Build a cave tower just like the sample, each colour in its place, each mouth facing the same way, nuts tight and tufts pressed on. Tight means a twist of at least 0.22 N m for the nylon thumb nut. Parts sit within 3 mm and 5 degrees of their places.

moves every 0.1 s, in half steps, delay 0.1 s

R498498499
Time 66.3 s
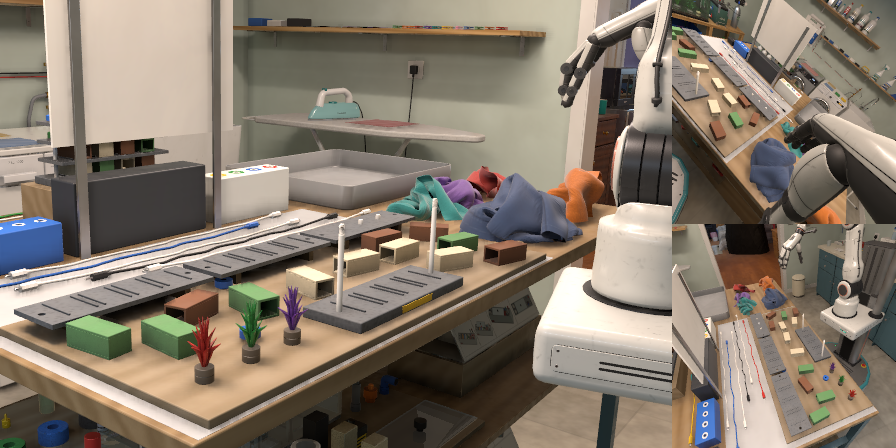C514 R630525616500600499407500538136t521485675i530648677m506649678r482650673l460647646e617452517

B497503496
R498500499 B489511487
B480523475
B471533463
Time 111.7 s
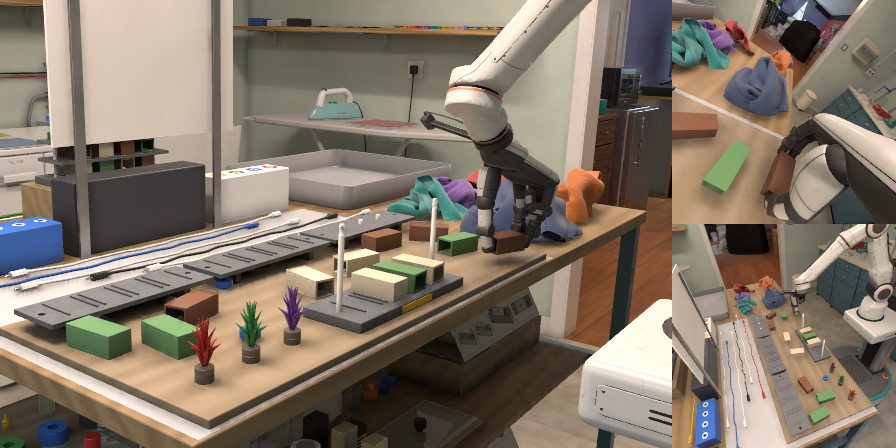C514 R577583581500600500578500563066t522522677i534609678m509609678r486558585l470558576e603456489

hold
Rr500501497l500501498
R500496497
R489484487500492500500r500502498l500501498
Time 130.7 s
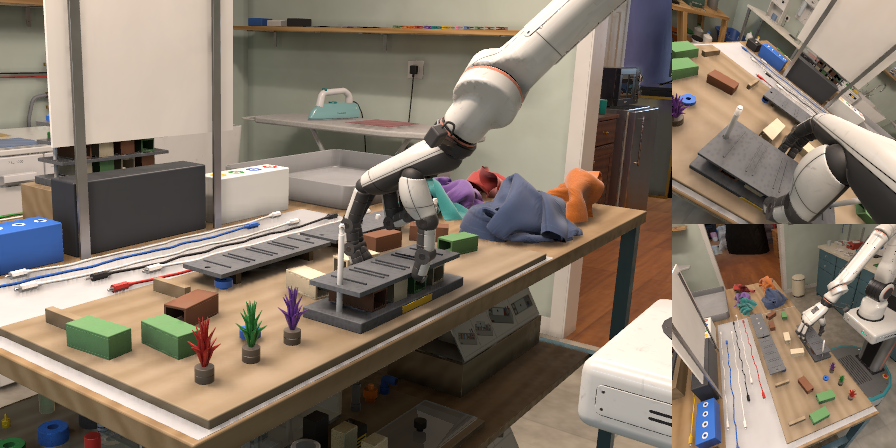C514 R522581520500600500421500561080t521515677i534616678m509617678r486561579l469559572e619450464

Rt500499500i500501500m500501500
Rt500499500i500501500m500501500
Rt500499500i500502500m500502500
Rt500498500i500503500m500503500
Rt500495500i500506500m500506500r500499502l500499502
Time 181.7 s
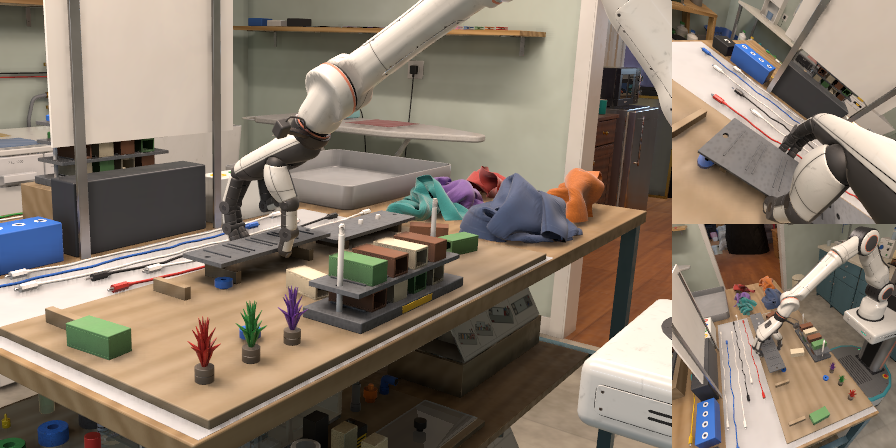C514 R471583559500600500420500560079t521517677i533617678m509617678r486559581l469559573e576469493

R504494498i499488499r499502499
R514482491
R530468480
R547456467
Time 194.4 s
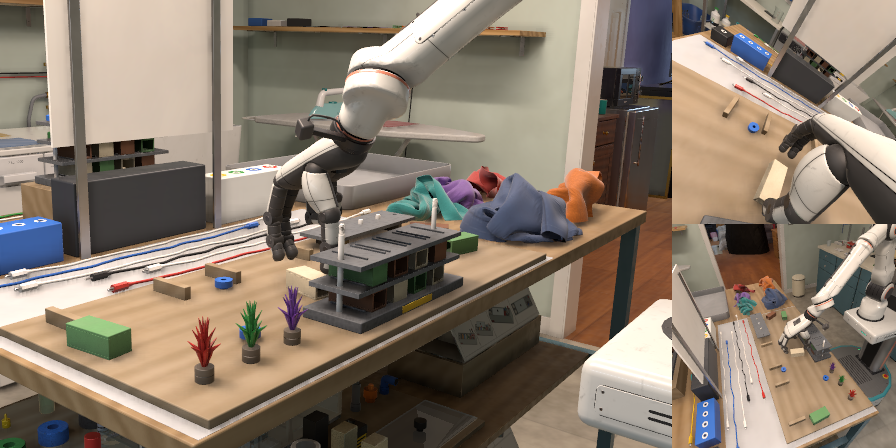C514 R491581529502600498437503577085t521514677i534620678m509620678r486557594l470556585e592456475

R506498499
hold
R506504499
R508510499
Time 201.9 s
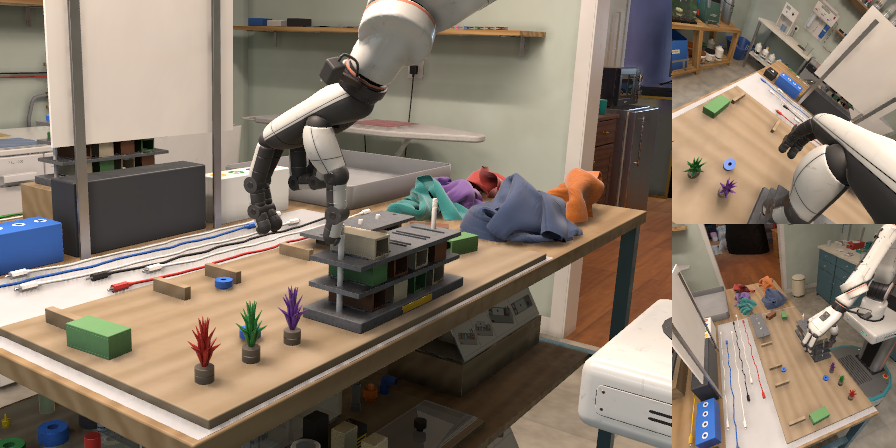C514 R485563493502600499419502558083t522514677i534618678m509619678r486557594l470556585e603452465

R414526459499496504500
R412526460
R414524462499498504500
R414524459499496504500
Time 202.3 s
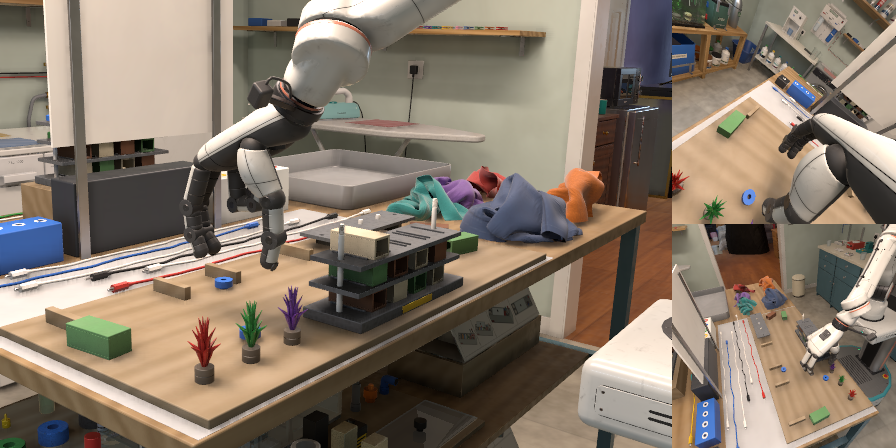C514 R466569484502600499417502556083t522514677i534618678m509619678r486557594l470556585e585458464

R414526459
R412526460502498504500
R412526460502496504500
R415524460
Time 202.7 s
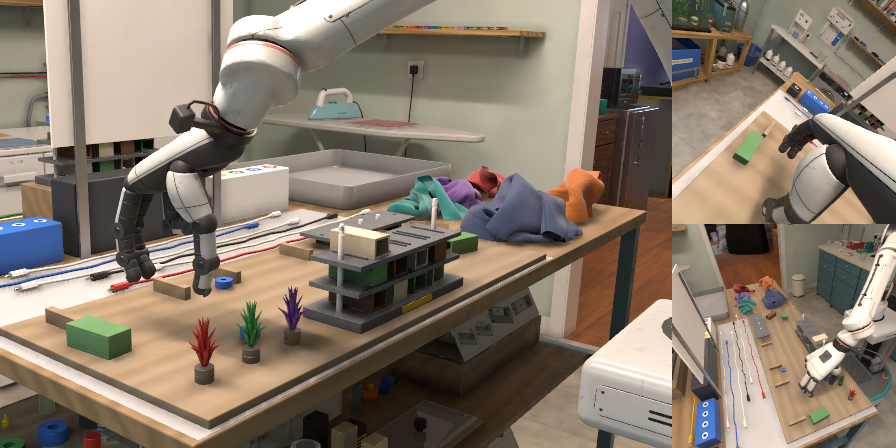C514 R446575475502600500416502554083t522514677i534618678m509619678r486557594l470556585e568468462

R426524465499498504500
R440520473499498504500
R468510486
hold
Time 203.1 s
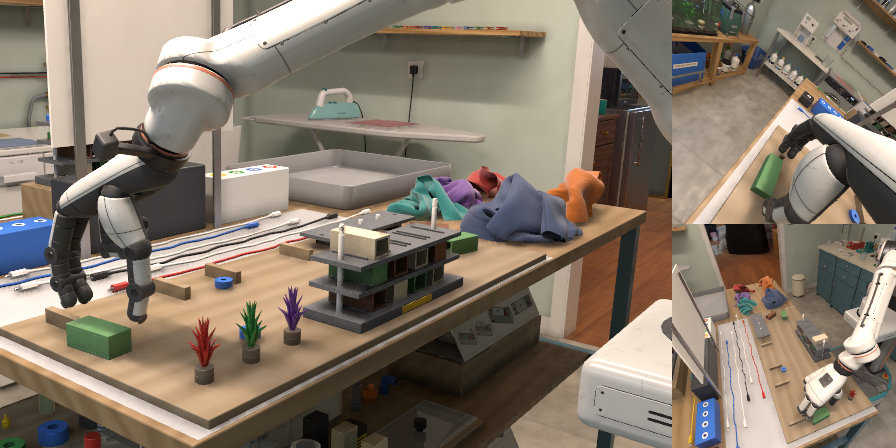C514 R431580468502600500415501553083t522514677i534618678m509619678r486557594l470556585e557478459

hold
R503498502
hold
hold
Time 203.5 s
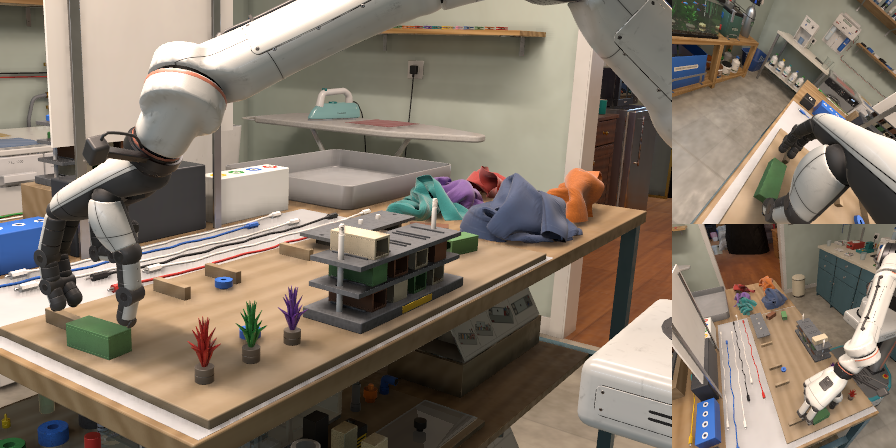C514 R431580468500600500415500553083t522514677i534618678m509619678r486557594l470556585e557477459

R502496501
hold
hold
hold
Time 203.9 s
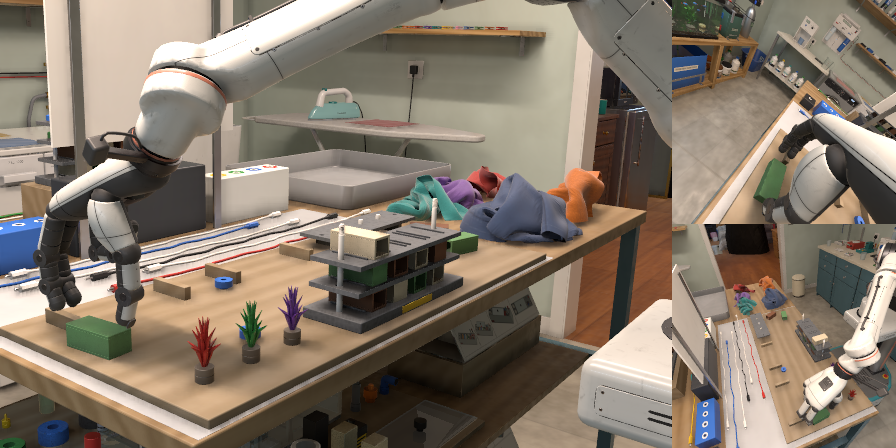C514 R430580468500600500415500553083t522514677i534618678m509619678r486557594l470556585e557477460

R506502502
R508506503
R506508502
R504510501
R503514500
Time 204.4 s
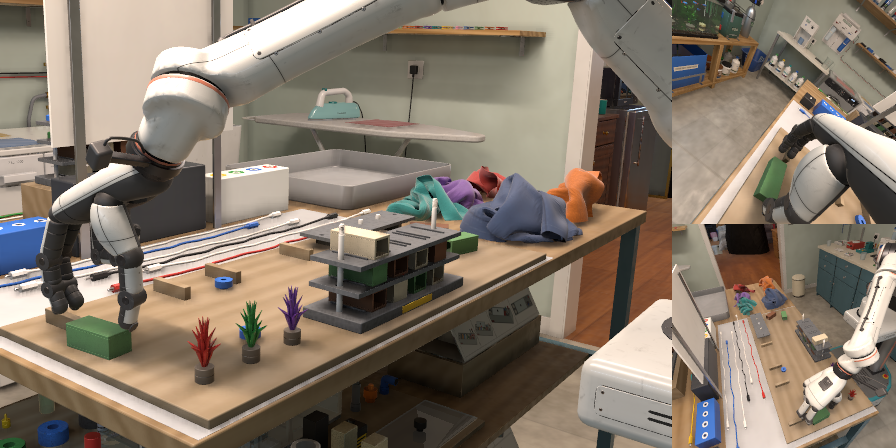C514 R431582468500600500415500553083t522514677i534618678m509619678r486557594l470556585e557478460

R503514500
R507508498
R511504496
R511504496
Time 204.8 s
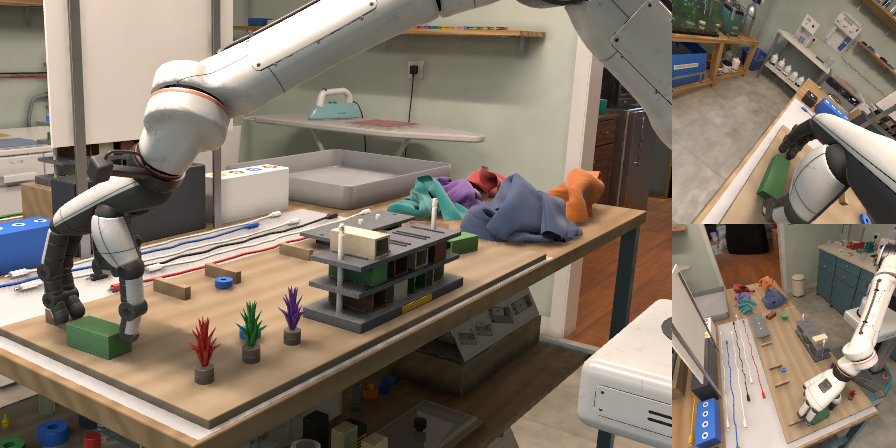C514 R432585468500600500415500553083t522514677i534618678m509619678r486557594l470556585e557478459

R510506497
R507504498
hold
hold
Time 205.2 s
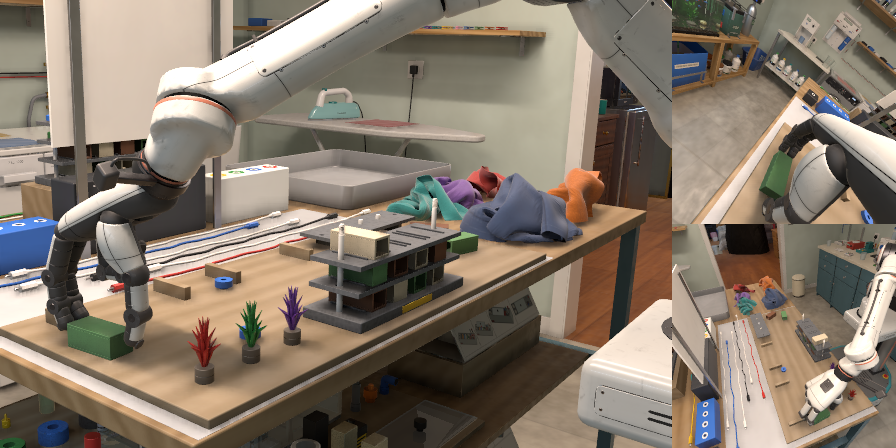C514 R433586467500600500415500553084t522514677i534619678m509619678r486557594l470556585e557478459

Rt500503500i500497500m500497500
Rt500505500i500495500m500495500
Rt500505500i500495500m500495500
Rt500504500i500495500m500495500
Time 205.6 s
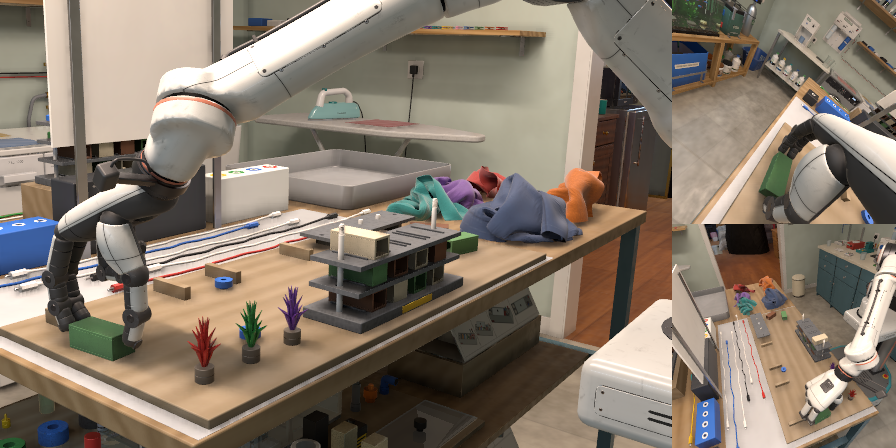C514 R433586467500600500415500553075t522518677i534614678m509615678r486557594l470556585e557478459

Rt500504500i500495500m500495500
Rt499500500i500499500m500499500
Rt500508499i499498499m500497499r500500498l501500498
Rt501516498i499494499m500494498r500500496l501500496
R504496501t501521497i499491499m500491498r500500496
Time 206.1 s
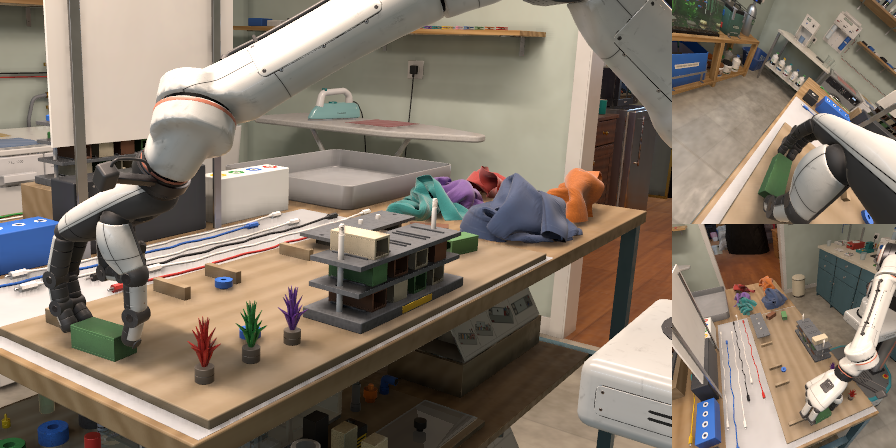C514 R433586467500600500415500553071t521520676i533612678m509612678r486557593l470556583e557478459

R503488500t501519498r500500496l501501496
R502478501t501520497i499489499m499489498r500500496l501501496
R502468501r500500496
R504462501r500501496l500501497
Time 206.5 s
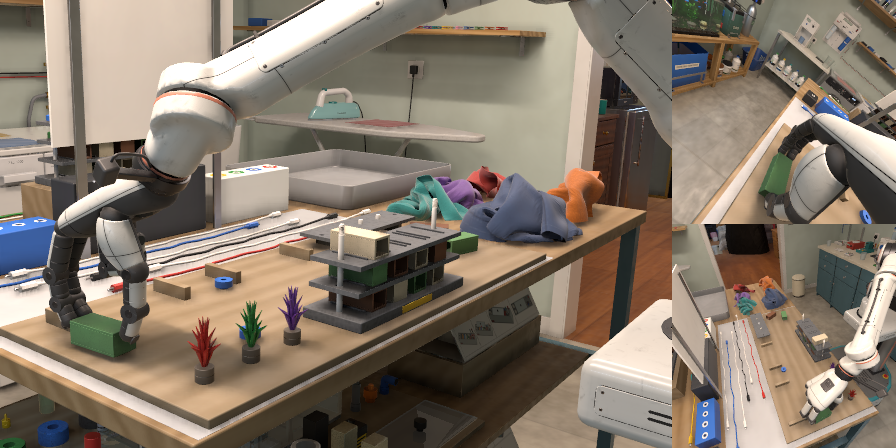C514 R433584467500600500415500553070t522521676i533612678m509612678r486557587l470557578e558476459

R503472500r500501496l500501497
hold
Rr499501497l500501497
hold
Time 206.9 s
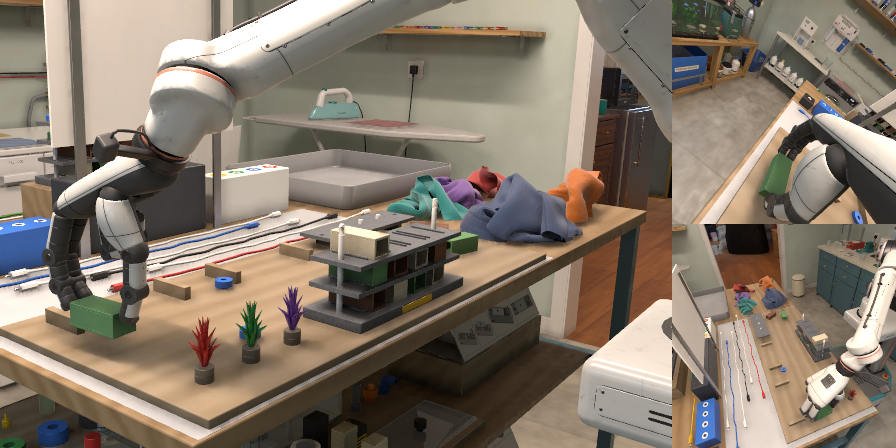C514 R433580467500600500415500553070t522521676i533612678m509612678r486558583l470558575e559476459

R504496501r499502498l500501498
R512492507502510501500
R522486511502520501500
R529480514500528500500r500502499
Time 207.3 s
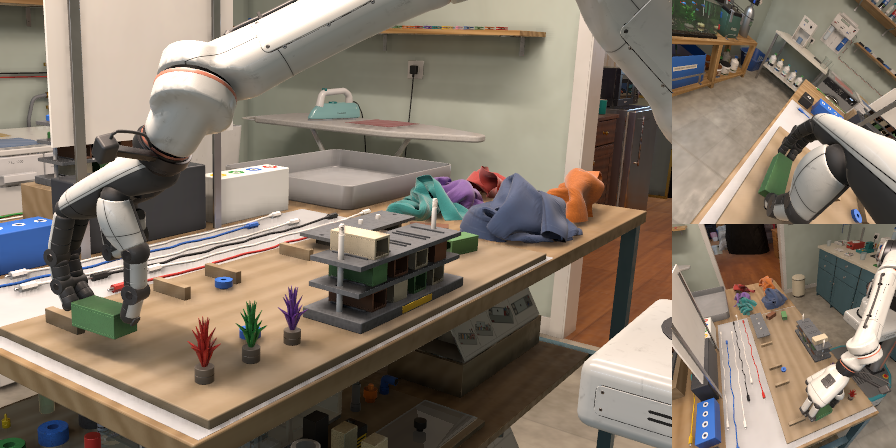C514 R434579468500600500418500557070t522521676i533612678m509612678r486560580l469559573e560474459

R534476518500534500500
R536478519500538500500
R537478517500538500500
R539480518500538497500
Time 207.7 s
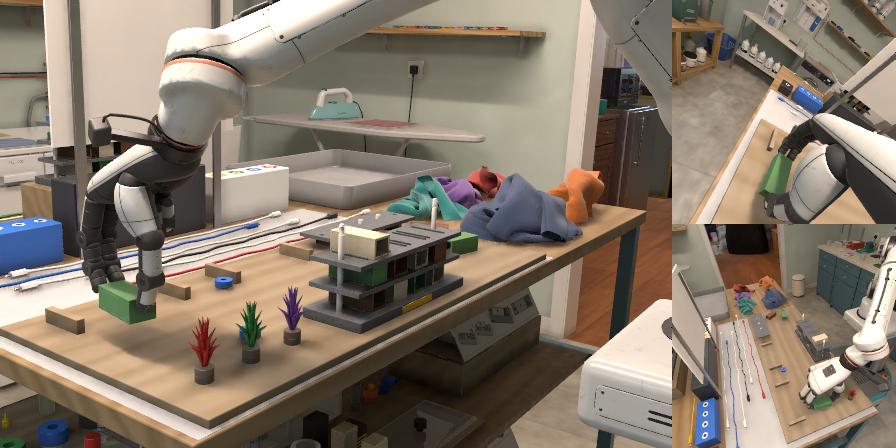C514 R441575472499600500436499577070t522521676i533612678m509612678r486561580l469559572e563472458

R537480520500538497500
R537480520501538498500
R537478520501538498500
R537480520501538498500
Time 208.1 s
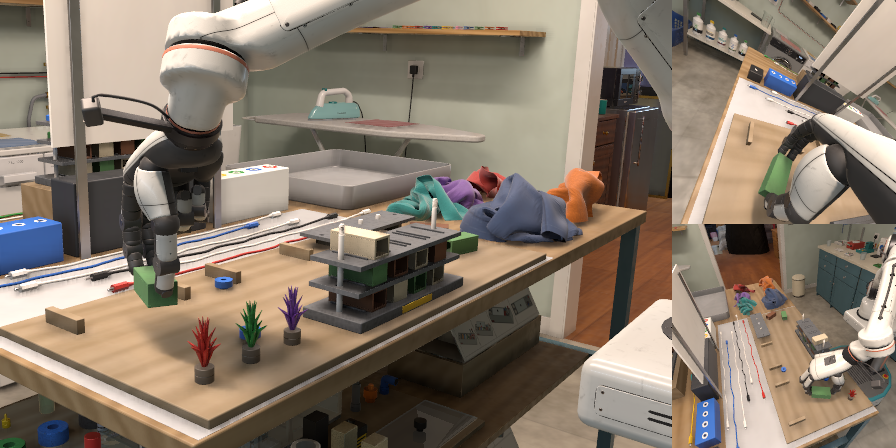C514 R449571476499600500461500592070t522521676i533612678m509612678r486561580l469559572e565471457

R537480520500538497500
R539482518500536497500
R537480520501538498500
R537480520501538498500t500520497m500490498
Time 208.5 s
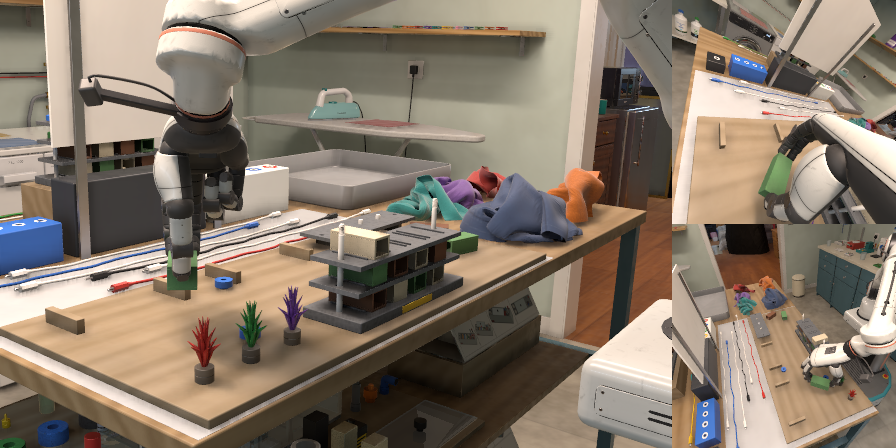C514 R457567480499600500488500599070t522521676i533612678m509612678r486561580l469559572e565471457

R537480520500538497500
R539482521500538497500
R539482521500538497500
R537482520500538497500
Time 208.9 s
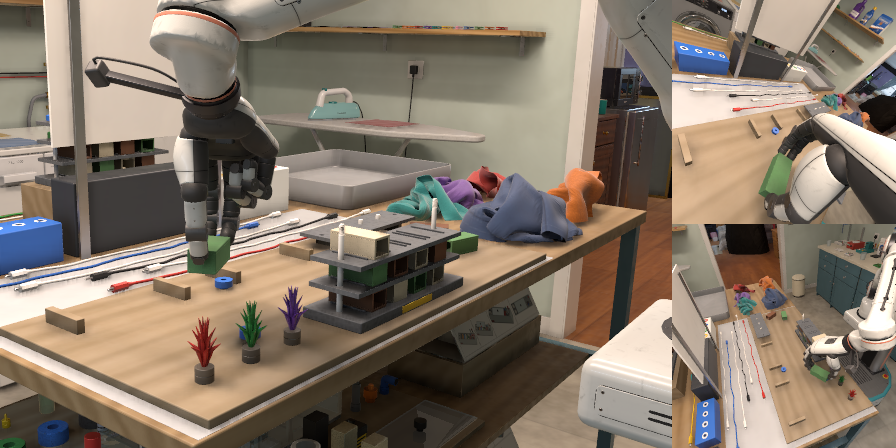C514 R465563485499600500517500599070t521521676i533612678m509612678r486561580l469559572e564471459

R536480519500538497500
R537480520500540497500
R539480521500538497500
R539482521500536497500
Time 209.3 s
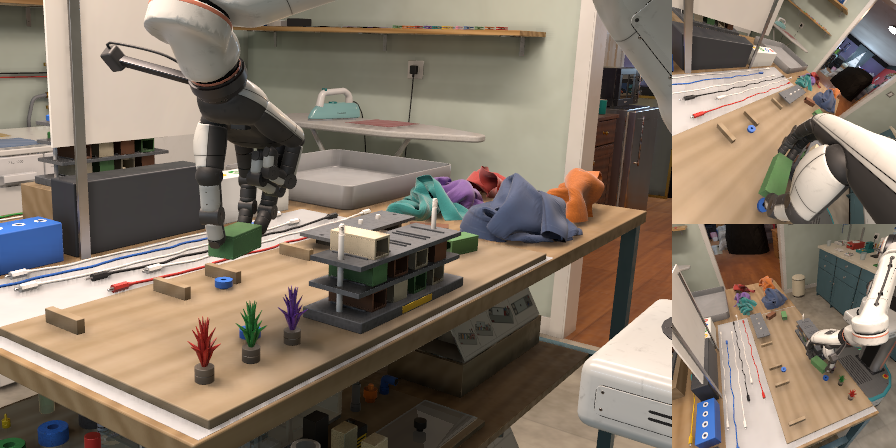C514 R472559489499600500545500589070t521521676i533612678m509612678r486561580l469559572e563472461

R537482520500538500500
R537482520500540500500
R537480520500538497500
R539480521500538497500
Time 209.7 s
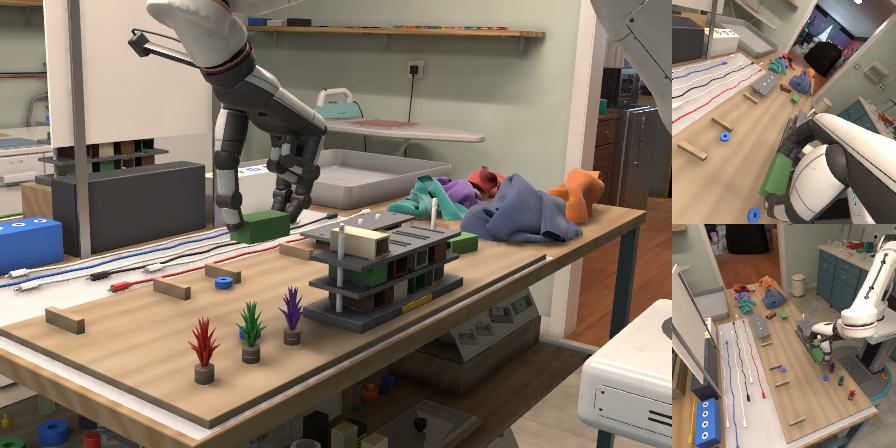C514 R480555493499600500568501573070t521521676i533612678m509612678r486561580l469559572e563472464

R539482521498538499500
R539482521498538499500
R537480520498538499500
R537482520500538497500
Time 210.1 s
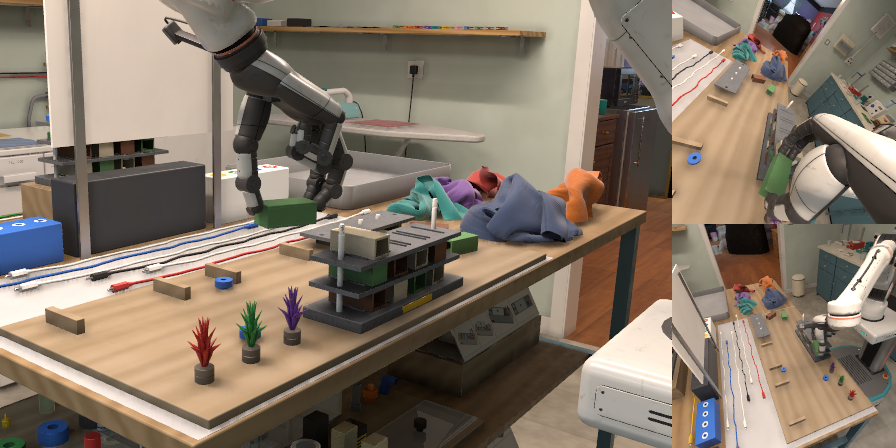C514 R487551498499600500586501550070t521521676i533612678m509612678r486561580l469559572e564471468

R537484520500538497500
R539490521498538499500
R539496521498538499500
R539502521498538499500
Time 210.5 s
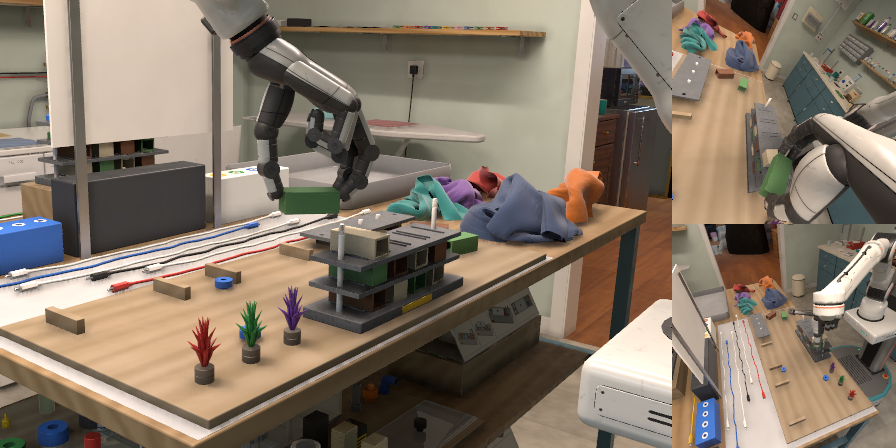C514 R495548502499600500597501523070t521521676i533612678m509612678r486561580l469559572e566470473

R537506520500538500500
R539506521500538500500
R540506520498536499500
R537504520498536499500
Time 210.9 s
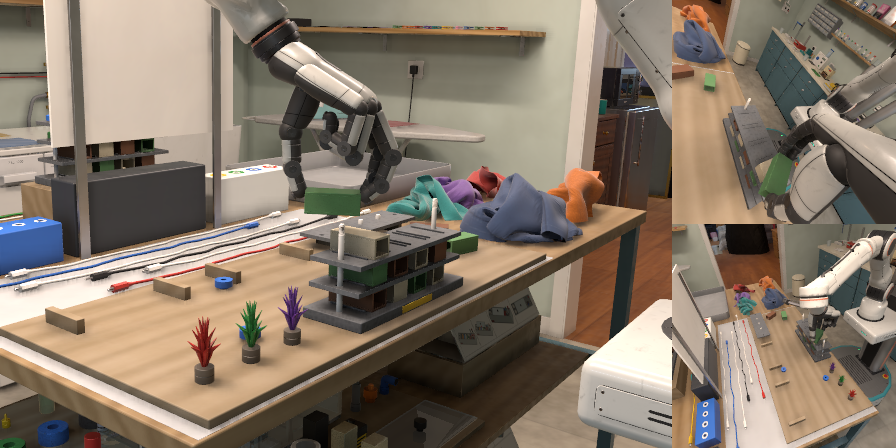C514 R503550507499600501600501494070t521521676i533612678m509612678r486561580l469559572e569469477

R537506520498538499500
R539506521498538499500
R539508521500538500500
R537510520500536500500
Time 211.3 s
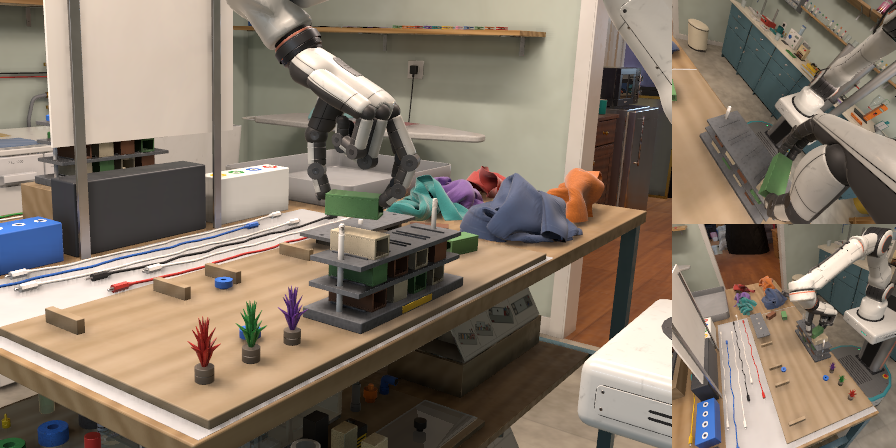C514 R511552511500600500594500465070t521521676i533612678m509612678r486561580l469559572e573467482

R534512518498534499500
R522508511497520500500
R509500504499506502500
hold
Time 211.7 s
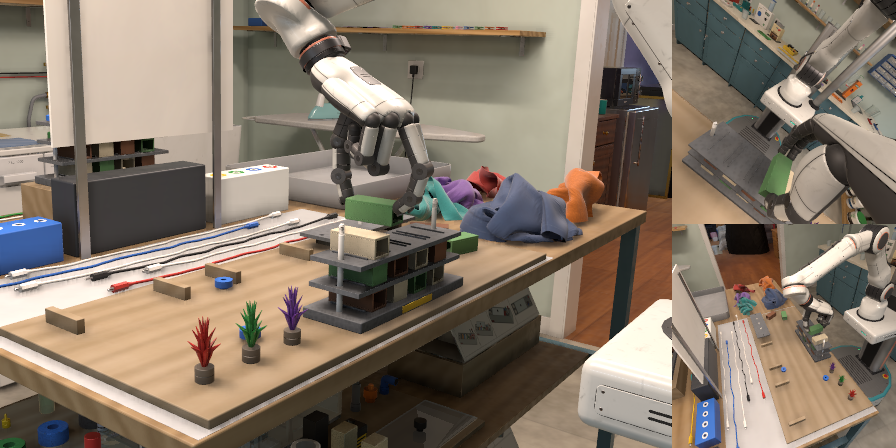C514 R516554514500600500585500447070t521521676i533612678m509612678r486561580l469559572e576466484

hold
R509516504500508500500
R517532507500514500500
R517528507500512500500t502520498i500490499
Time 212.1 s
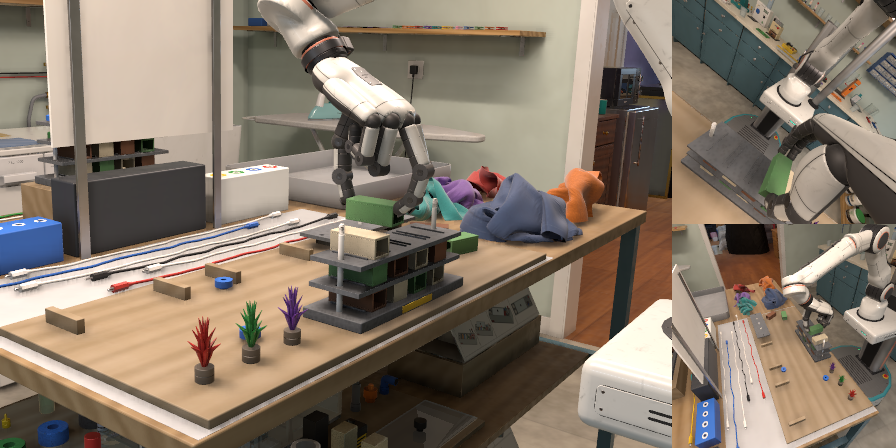C514 R517557515500600500583500444070t521521676i533612678m509612678r486561580l469559572e576466485

R510510503500506500500
R504500501
hold
hold
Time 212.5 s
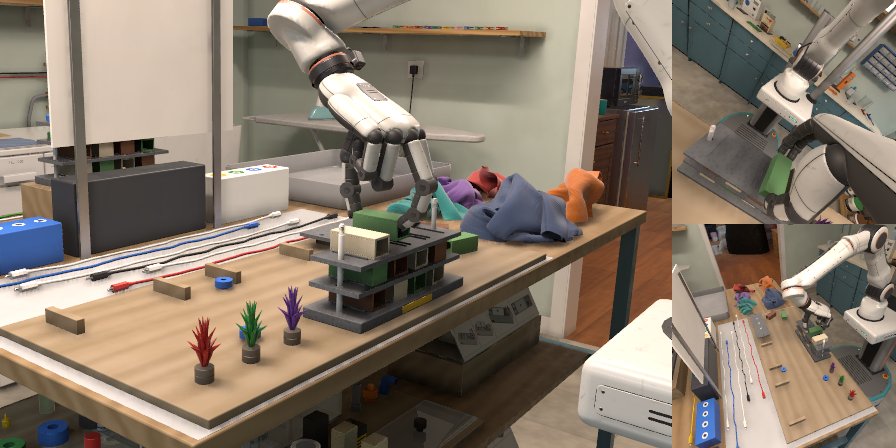C514 R518560515500600500580500441070t521521677i534611678m509612678r486561580l469559572e576466486

hold
Rt501519497i499491499
Rt501518498
R504498498
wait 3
R504508501500502500500
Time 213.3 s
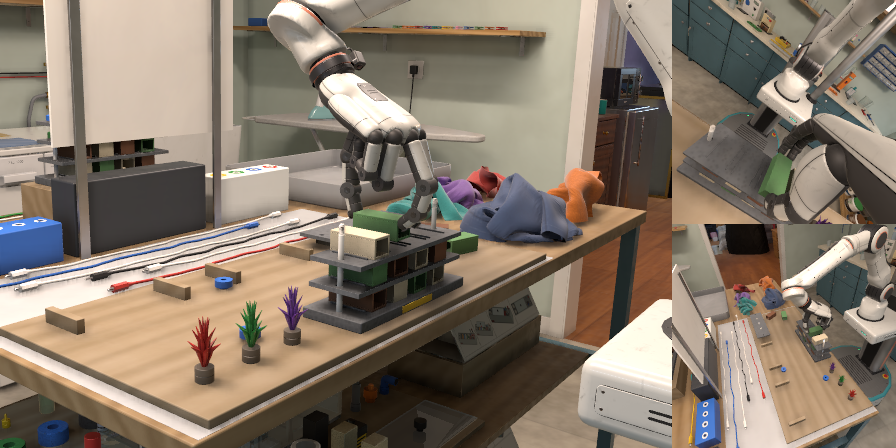C514 R518560515500600500581500441070t521521677i534612678m509612678r486561580l469559572e576466486

R506516499499504502500
R506516499
R503510500t501514499i500493500m500493499
R503504500t500505500i500498500m500498500
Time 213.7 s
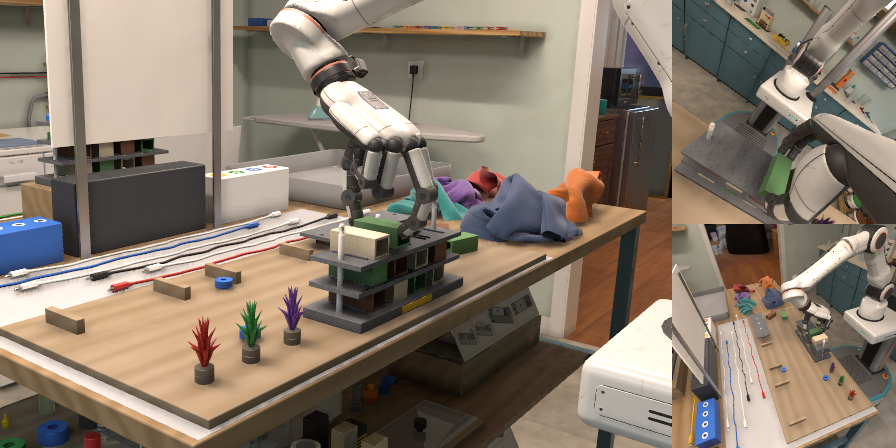C514 R519563515500600500579500439070t521521677i534612678m509612678r486561580l469559572e576466486

Rt500499500i500501500m500501500
Rt500499500i500501500m500501500
Rt500499500i500502500m500502500
Rt500498500i500503500m500502500
Rt500495500i500506500m500505500r500499502l500499502
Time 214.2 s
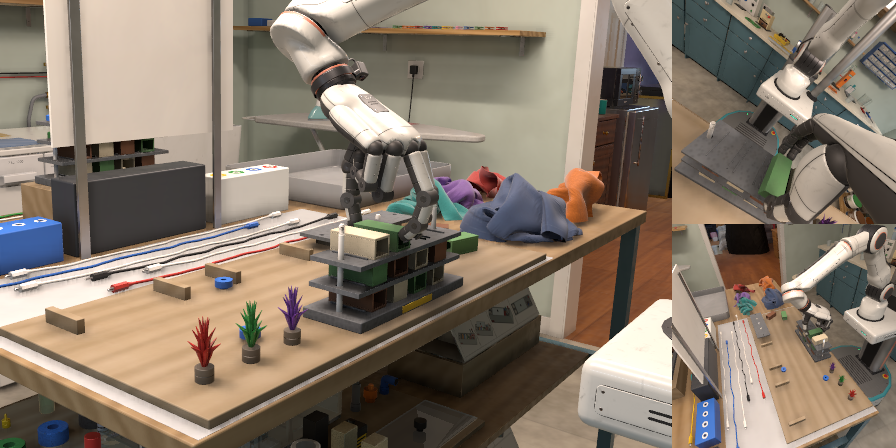C514 R519563515500600500579500439075t521518677i534614678m509614678r486561580l469559572e576466486

Rt500492500i500508500m500508500r500500505
Rt500494500r500499506l501497507
Rr500499504l501498505
Rr500496506
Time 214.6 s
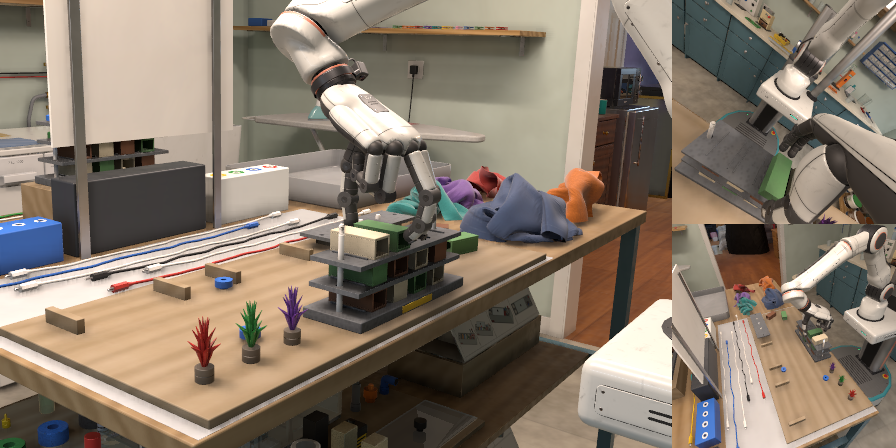C514 R519563515500600500579500439090t521511677i534622678m509622678r486560586l469556578e576466486

Rr500497505l500500502
Rr500498505l501500502
Rr500500503l501500502
Rt500501500r500500503l501500502
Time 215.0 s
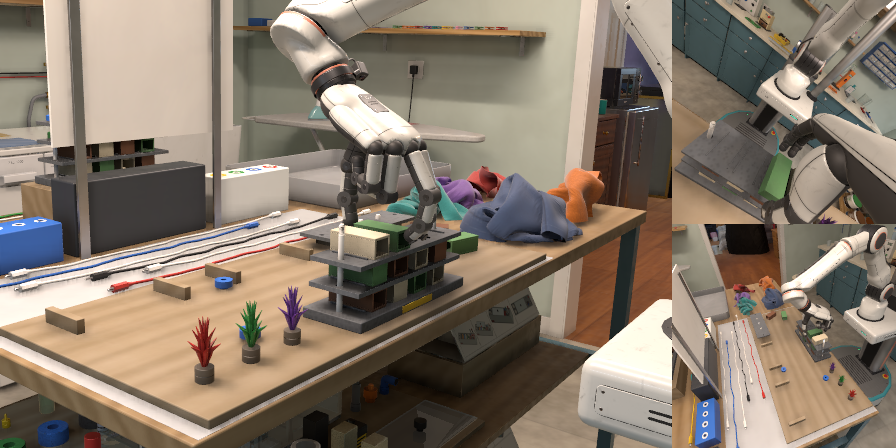C514 R519563515500600500579500439091t521510677i534622678m509622678r486557592l470556581e576466486

R503496502l500500503
R505478506500498500500
R508462516500496500500l500500502
R515462541502492501500
R521476565501486498500
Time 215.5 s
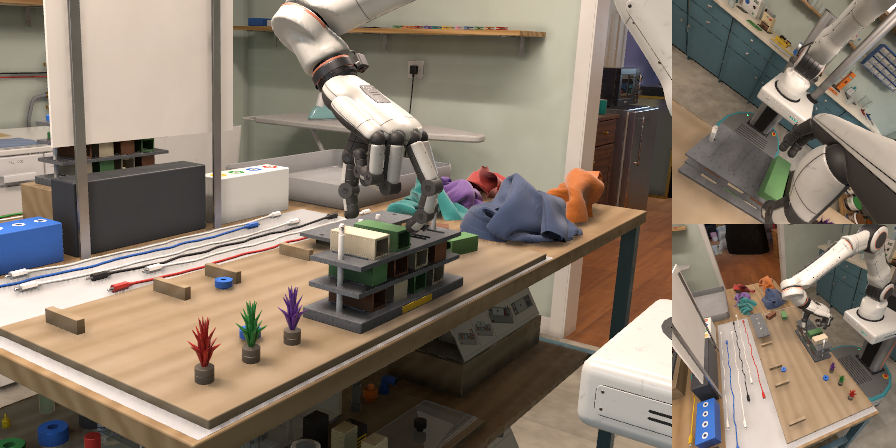C514 R520558518499600500581501441090t521511677i534622678m509622678r486557594l469556584e578465487

R528482583501480498500
R530484594501478498500
R532484598501478498500
R534490599501478498500
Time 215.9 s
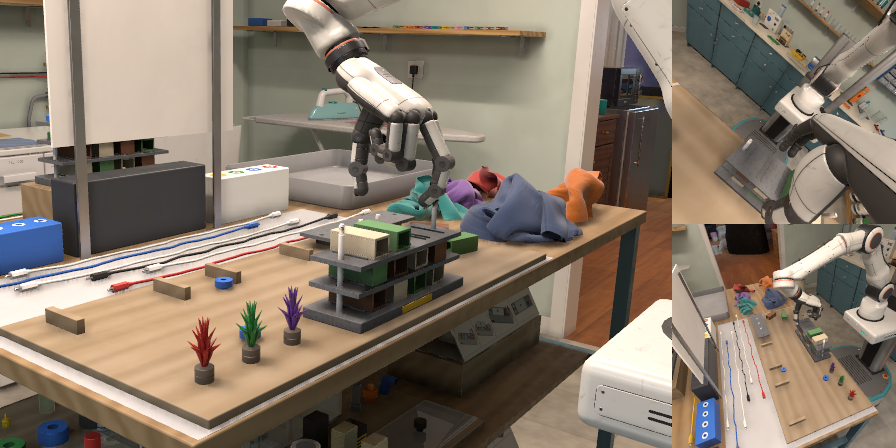C514 R525554537499600499589500454090t521511677i534622678m509622678r486557594l469556584e577468493

R534500599503476500500
R532512598504478498500
R530524597504478498500
R530534594503478500500
